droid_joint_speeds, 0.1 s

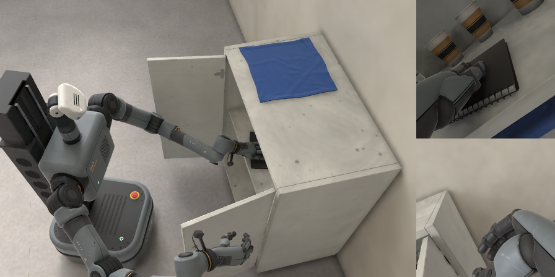R joints 51 54 -3 66 -93 70 -149, 698 -268 883, 15 82 -56, 98 -17 1, 21, tips 17 28 123, 25 66 125, 6 66 124, -14 66 121. L joints 27 27 -26 72 -6 -57 60, 711 306 451, 19 10 -98, -89 -40 -21, 34, tips 58 -103 74, 34 -148 89, 6 -160 92, -22 -149 90. Torso joints 294. Camera 685 -758 2112, -10 57 -82, 99 17 0

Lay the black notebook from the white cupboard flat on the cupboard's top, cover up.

[0.00, 0.00, -0.01, 0.00, 0.00, 0.00, 0.00, 0.79, 0.000, 0.000, 0.000, 0.000, 0.000, 0.000, 0.000, 0.000, 0.000, 0.000, 0.000, 0.000, -0.14, 0.01, 0.01, 0.23, -0.06, -0.11, 0.03, 0.81, 0.000, 0.000, 0.000, 0.000, 0.000, 0.000, 0.000, 0.011, 0.011, 0.000, 0.000, 0.000, 0.000]
